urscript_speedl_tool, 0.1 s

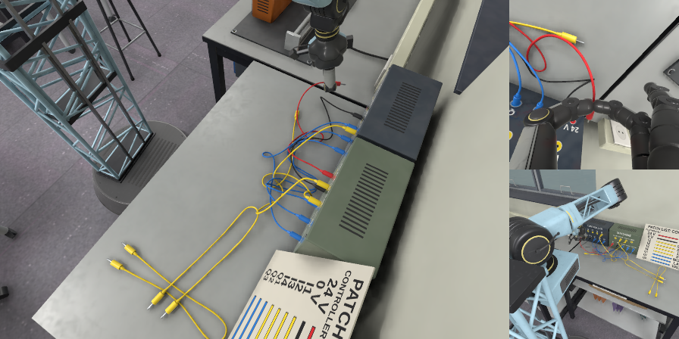R 245 608 632, 27 96 4, 0 -4 100, 0, tips 0 -12 159, 30 95 176, 0 7 161, -30 95 176. Camera 712, 2 89 46, 100 -3 0

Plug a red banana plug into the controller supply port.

speedl(in_tool([-0.116, -0.019, 0.159, 0.36, -0.08, 1.01]), a=5)
rq_move(255)
set_thumb([0.000, 0.000, 0.000])
set_index([0.000, 0.000, 0.000])
set_middle([0.000, 0.000, 0.000])
set_ring([0.000, 0.000, 0.000])
